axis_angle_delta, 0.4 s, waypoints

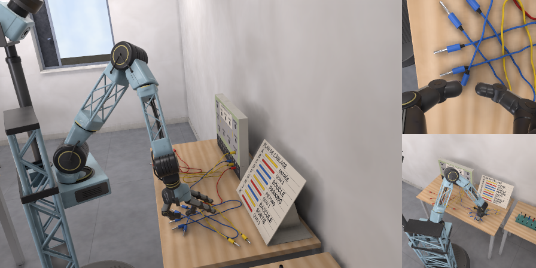R 393 -385 68, 21 10 -97, 90 -40 16, 19, tips 0 -23 158, 30 125 157, 0 20 160, -30 125 157. Base. Camera -83 -1439 888, 45 81 -37, 86 -51 -7

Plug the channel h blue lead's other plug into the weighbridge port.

position: 0.0 -0.4 -6.0; rotation: -0.06 0.04 -1.00 4.4; gripper: 2.0; thumb: 0.0 0.0 0.0; index: 0.0 -0.1 0.1; middle: 0.0 0.0 0.0; ring: 0.0 0.0 0.0
base: 0.0 0.0 0.0
